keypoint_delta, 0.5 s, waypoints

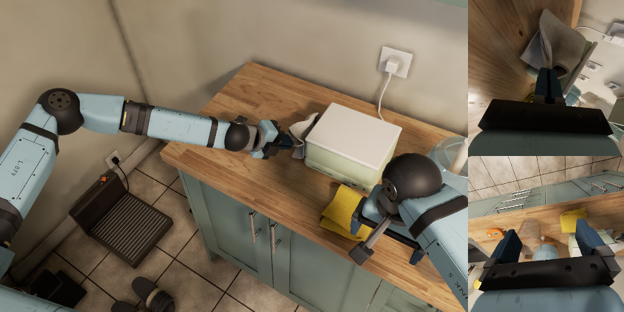R 201 649 322, 0 100 0, -82 0 57, 94. L 59 829 711, 76 57 32, 52 -82 22, 3. Camera 1775, -8 77 63, 99 10 0

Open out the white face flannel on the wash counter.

R500500500 L462303454444523557452514550
